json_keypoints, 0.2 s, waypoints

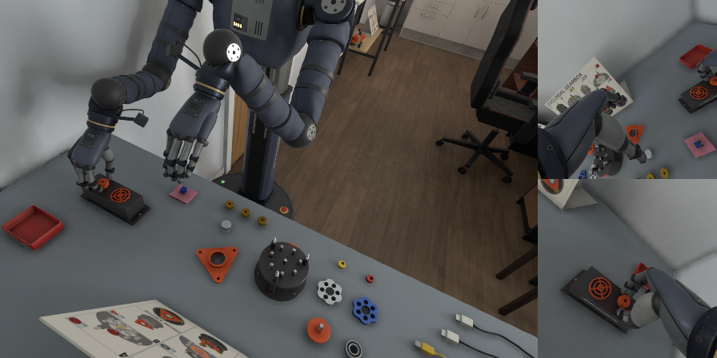R 627 -126 72, 0 0 -100, 100 8 0, 27, tips 15 26 124, 24 68 125, 6 68 126, -10 40 66, -22 39 59. L 579 116 242, 0 0 -100, -100 0 0, 96, tips 15 12 123, 21 -106 124, 4 -106 125, -13 -107 122, -28 -104 102. Base. Camera 958 430 675, -67 -23 -70, -44 89 13
{"right": {"points": [626.9, -125.8, 192.1, 603.6, -127.6, 72.0, 650.7, -124.0, 72.1], "thumb": [15.1, 25.7, 124.1], "index": [24.2, 68.1, 125.4], "middle": [6.2, 67.7, 125.5], "ring": [-9.7, 40.4, 66.0], "little": [-21.6, 39.2, 59.4]}, "left": {"points": [579.3, 116.3, 361.8, 521.2, 116.3, 241.8, 637.2, 116.3, 241.8], "thumb": [15.0, 12.0, 123.1], "index": [21.1, -105.7, 124.2], "middle": [4.0, -106.2, 125.3], "ring": [-12.6, -106.9, 121.5], "little": [-28.2, -104.4, 102.2]}, "base": [0.0, 0.0, 0.000]}

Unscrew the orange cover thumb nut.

{"right": {"points": [626.9, -125.8, 191.9, 604.4, -127.6, 71.8, 650.4, -124.0, 72.0], "thumb": [15.0, 27.1, 124.1], "index": [24.1, 66.1, 125.4], "middle": [6.2, 65.2, 125.5], "ring": [-9.7, 40.4, 66.2], "little": [-21.5, 39.3, 58.7]}, "left": {"points": [579.3, 116.2, 362.0, 521.3, 116.3, 242.0, 637.3, 116.2, 242.0]}}
